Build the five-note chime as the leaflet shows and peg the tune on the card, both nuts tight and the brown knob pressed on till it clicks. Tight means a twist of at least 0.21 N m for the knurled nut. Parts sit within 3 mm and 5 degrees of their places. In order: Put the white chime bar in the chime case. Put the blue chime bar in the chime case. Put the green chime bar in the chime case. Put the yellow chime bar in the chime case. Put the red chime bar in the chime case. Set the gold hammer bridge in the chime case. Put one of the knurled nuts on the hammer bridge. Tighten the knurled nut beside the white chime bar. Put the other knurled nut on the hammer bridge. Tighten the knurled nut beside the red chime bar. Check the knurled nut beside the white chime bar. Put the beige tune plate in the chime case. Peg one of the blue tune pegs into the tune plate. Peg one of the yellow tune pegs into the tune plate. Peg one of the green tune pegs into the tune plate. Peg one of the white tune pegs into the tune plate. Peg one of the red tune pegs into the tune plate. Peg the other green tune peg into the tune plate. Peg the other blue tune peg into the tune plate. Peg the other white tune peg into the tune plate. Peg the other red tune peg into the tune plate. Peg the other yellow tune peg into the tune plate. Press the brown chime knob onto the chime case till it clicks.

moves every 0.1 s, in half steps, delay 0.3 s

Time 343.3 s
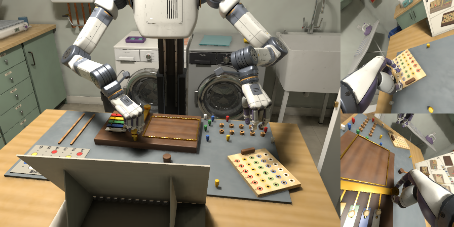C529 R465639475500600500586500448011t514528624i515564625m506544569r490540561l479540555e396596552 L565625459500600501470500595012t511474624i521428625m506466578r488433621l482467568e606591549

Rm500500497l500501498
hold
R498500499500504500500m500501498r499501499
R498500499500508500500
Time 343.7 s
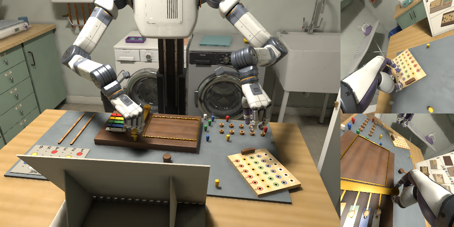C529 R465639475500600500586500448011t514528624i515564625m506544565r490541558l479540553e396596552 L565625459500600501470500595012t511474624i521428625m506466578r488433621l482467568e606591549

R498500499500514500500
R497498500500518500500r500501499l500501499
R497498500500520500500
R497498498500522500500
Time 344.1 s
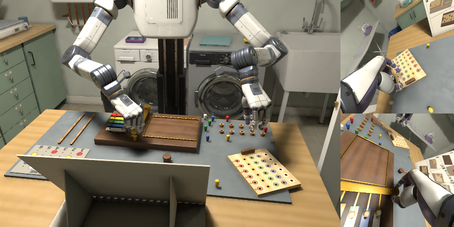C529 R465639475500600500585500447012t514528624i515564625m506545563r490542557l479541551e396596553 L565625459500600501470500595012t511474624i521428625m506466578r488433621l482467568e606591549

R497498498500522500500
R496498499499522502500t508530489r500501500
R494500498499518502500
R494500498500516500500
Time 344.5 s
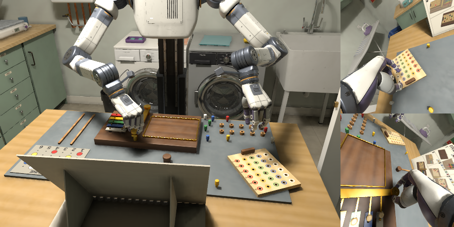C529 R465639475500600500577500436012t512528624i515564625m506545563r490542556l478542551e396598554 L565625459500600501470499595012t511474624i521428625m506466578r488433621l482467568e606591549

R494498498500512500500t511530489
R494498498500510500500
R494500498499508502500
Rt513530488
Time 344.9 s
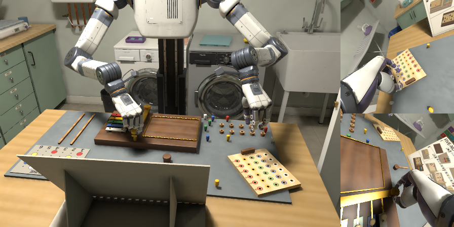C529 R465639476500600500569500428011t510528624i516564626m506545563r490543556l478542551e397600556 L565625459500600501470499595012t511474624i521428625m506466578r488433621l482467568e606591549

R494500498500506503500
R494500498502506501500
R498500499500498500500t514530488i504470487
hold
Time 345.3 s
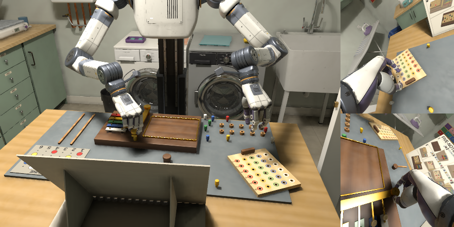C529 R465639476500600499566499425011t509528624i516565626m506545563r490543556l478542551e397600557 L565625459500600501470499595012t511474624i521428625m506466578r488433621l482467568e606591549

Rt515530488
R499500502500502500500
hold
Rt515530488i503470487 Li500498501m500499501
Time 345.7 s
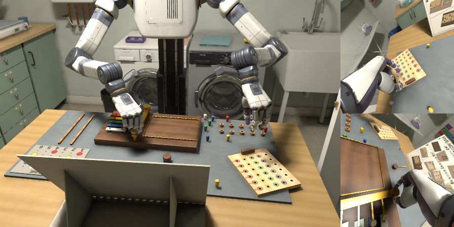C529 R465639475500600500566499425011t510528624i517564626m506545563r490543556l478542551e397600557 L565625459500600501470500595012t511474624i521428625m506466578r488433621l482467568e606591549

Lt501508501i501490502m500496512r500505498
Lt502522502i501482502m499478535r501520485l499499498
Rt517531487i505471487 Lt503532500i502473499m500451544r502526466l498497496
Lt503529498i502477497m501435532r502520455l497495494
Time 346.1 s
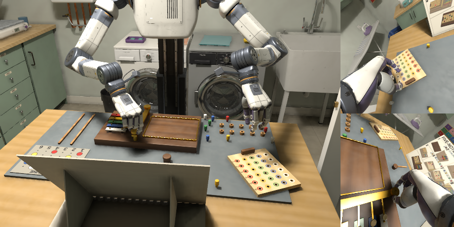C529 R465639475501600499567499425011t511528624i517564626m506545563r490543556l478542551e397600557 L565625459500600501470499595012t511474624i521427625m506466578r488433621l482467568e606591549

Ri506471488 Lt502518497m501457513r501506462
Rt511529488 Lm501473500l499498498
Lt500504499m500489499r500498494l500499499
Li500499500r500500498
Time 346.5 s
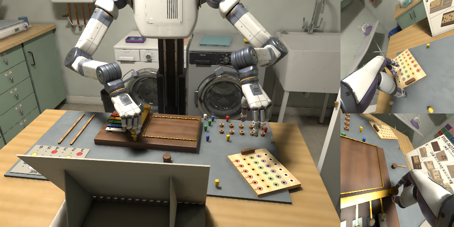C529 R464639475500600499566499425011t514529624i515564625m506545563r490543556l478542551e397600557 L565625459500600501470499595066t513499626i523403627m505433621r489458596l481465565e606591549

R503498502500500500500 Ll500499499
Rt508529489
Lr500500499
hold
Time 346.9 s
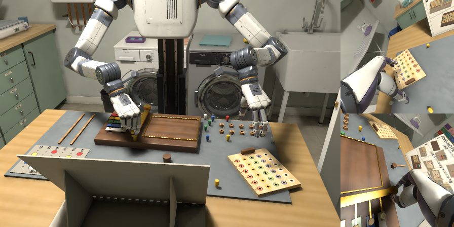C529 R463639474500600499566499425010t517529624i515564625m506545563r490543556l478542551e397600557 L565625459500600501470499595096t515512623i524394624m506394625r490459568l479462561e606591549

R502500501500500500500
hold
Rt505528489
hold
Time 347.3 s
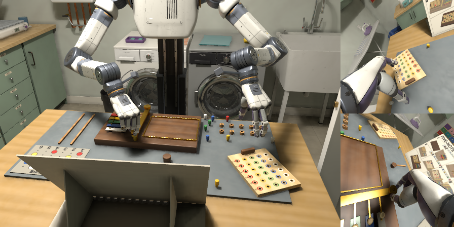C529 R463639474500600499566499425009t519530624i515563625m506545563r490543556l478542551e397600557 L565625459500600501470499595096t515513623i524395625m506394625r490460566l479461560e606591549

hold
R500500500500500500500t503527489
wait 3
Rt501517494i503483494 L500502500498500499500t500491502i500510501m500510500
Rt500503499i500497499 L499506502494500498500t500488502i500512501m500512500
Rt500498500i500502500 L499512502490500498500t500489501i500512500m500512500
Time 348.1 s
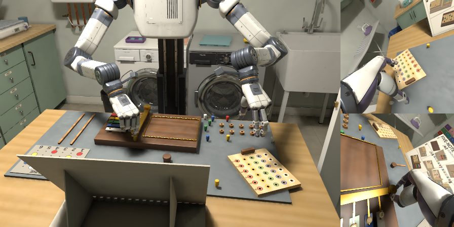C529 R462639474499600498567499425008t519531624i515563625m506545562r490543556l478542551e396599556 L565625459500600501470500595096t515513623i524395625m506394625r490460566l479461560e606591549

R502498501t501496500i500504500 L500514503488500496500t501491500i500510500m500512500
R508496506501502498500t500492500i500507500m500500502r500499501l500499501 L500516503485500494500t501494500i500511500m500512500
R515492510t498486500i500514500r500500503 L500518503482500495500t500494500i500511500m500512500
R513488509t497490500i500510500m500498507r500498506l500499504 L499524504480500493500t500493500i500511500m500512500
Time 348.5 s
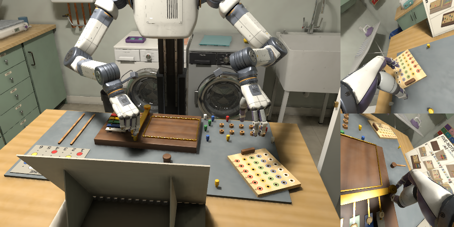C529 R462639474499600498567499425011t519529624i515564625m506545563r490543556l478542551e396599557 L565626459501600497470503595081t514502625i524407626m506405625r490460566l479461560e606592551

R507482505t497494500m500498508r500499503l501497505 L500524503480500493500t500491500i500512500m500512500
R502474501501500498500m500499507r500497504l501498506 L500524503480502493500t500491500i500512500m500512500
R500470500m500501505r500498504l500500503 L499524502481502496500t500491500i500506500m500505500
R493472500t499500500l500501503 L499526502481500496500t500490500i500505500m500505500
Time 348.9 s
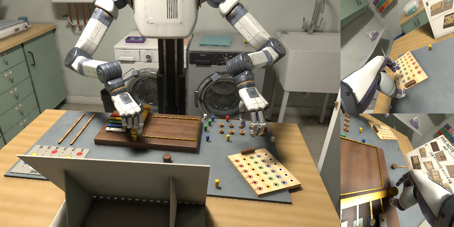C529 R464638475500600499566499425028t518517624i515577625m506544566r490542559l478541552e397600557 L565630459505599485470515594058t515494625i524421626m506420625r490460566l479461560e606594556

R488476499500498500500l500500502 L499526502480500493500t500489500
R481474499502496501500r500501501 L499528502480500493500t500497499i500504499m500503499l500500499
R474470499502494501500r500501501 L499532502482500495500t501488497i499507498m500507498r500500498l500499498
R464466499500492500500 L499532502485500497500t500495499i500501499m500502499r500500499l500500499
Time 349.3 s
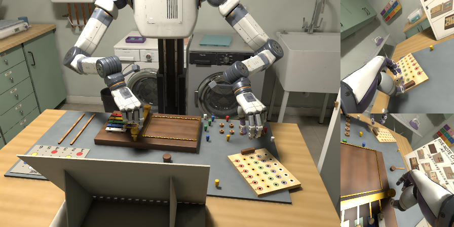C529 R464632476501600499566499425030t516516624i515577625m506543574r490539564l478540558e396599556 L565635459508596472472529591037t515482625i524431626m506430625r490460566l479461560e606597561

R454466500500490500500r500500501 L499532502488500496500t501487498i500504499m500504499r500500498l500500499
R448468498500490500500 L502528501t499502501i501496501m500497501r500500501l500500501
R443474497502490501500 L502524501
R439478496502492501500 L503518500i500496501e498500499
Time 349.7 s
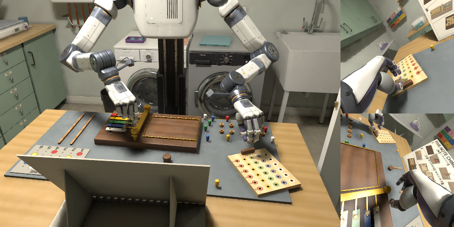C529 R459626475500600500569500427030t515516624i515577625m506544574r490540565l478539559e392595555 L565641459512591461473541587019t516471623i523437624m506436624r490460565l478461558e603601566

R441482498501492498500 L503514500
R445484498501492498500 L501510498l501500500
R452486498500492500500 L499508502
R461486497500494500500
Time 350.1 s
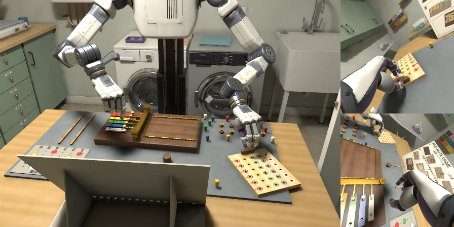C529 R448621475500600500573500432030t515516624i515577625m506544574r490540566l478539559e385590556 L565646459513590458473544586024t515472624i524434625m506434625r490460566l478461559e601603568

R471490497500496500500
R480492498
R487496498500498500500
hold
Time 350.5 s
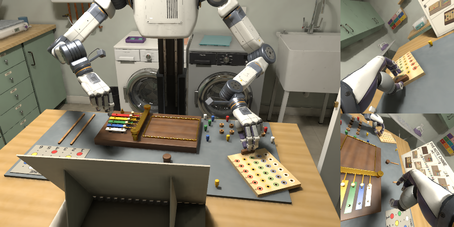C529 R438618475500600500577500436030t515516624i515577625m506544574r490540566l478539559e381587558 L565647459513590458473544586025t515473624i524433625m506434625r490460566l479461559e601603568

hold
R500500500
hold
hold
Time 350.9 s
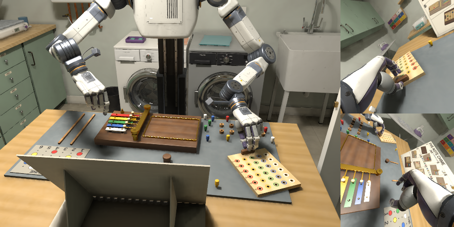C529 R435617474501600500578500437030t515516624i515577625m506544574r490540566l478539559e379586559 L565647459513590458473544586025t515473624i524433625m506434625r490460566l479461559e601603568

hold
L500502500
L498504499
L498508499
L500510500
L500512500
L500512500
L498510499
